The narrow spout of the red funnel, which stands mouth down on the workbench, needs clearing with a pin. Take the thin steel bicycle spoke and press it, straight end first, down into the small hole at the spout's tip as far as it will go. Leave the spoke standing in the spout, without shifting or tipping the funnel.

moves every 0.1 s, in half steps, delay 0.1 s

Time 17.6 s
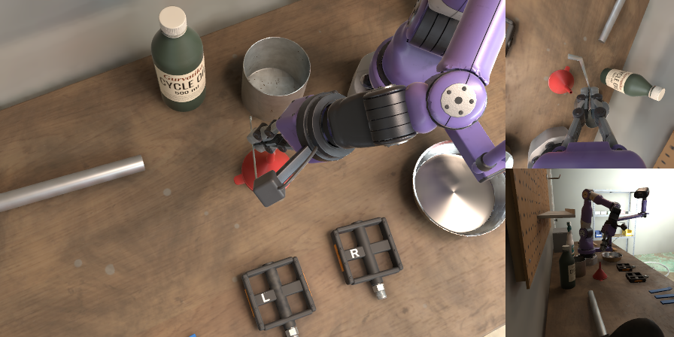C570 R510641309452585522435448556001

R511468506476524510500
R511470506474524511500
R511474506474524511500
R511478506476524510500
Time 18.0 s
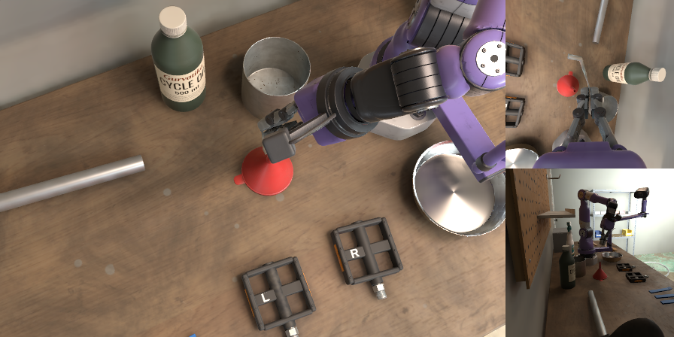C570 R513635310448584515451457576001

R511480506476524510500
R511484506476524510500
R509490507476524510500
R509494505476522510500
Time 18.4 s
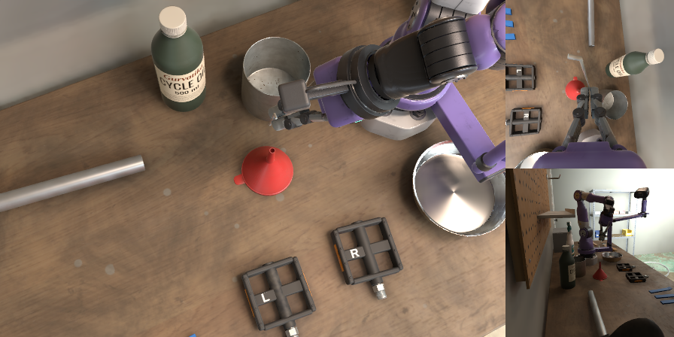C570 R515630312443582508471471591001

R509496505475522508500
R509500507475524508500
R509504507475522508500
R508508503477518507500
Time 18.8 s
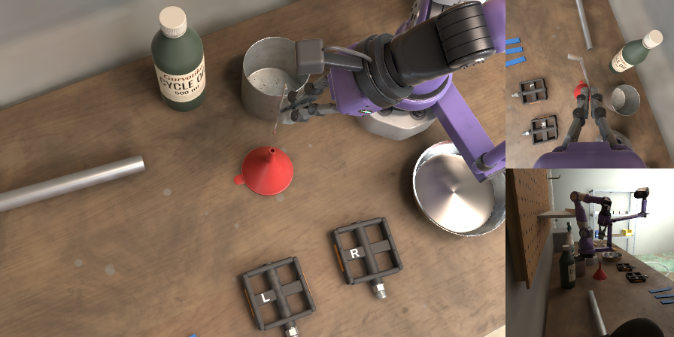C570 R517629313439579503487486598001

R505514502482516503500
R503520503490510502500
R501522502
R500514500
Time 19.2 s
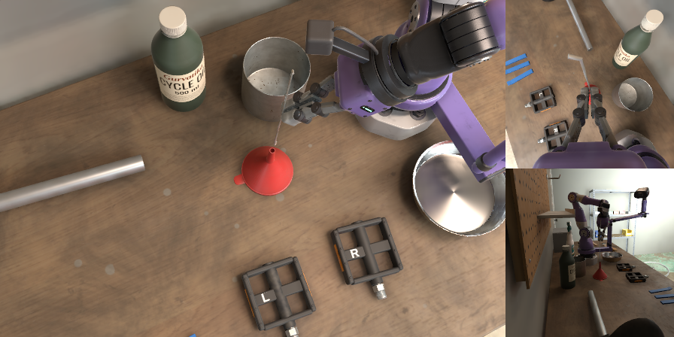C570 R518632314436577500499499600001

R500506500499500498500
hold
hold
hold
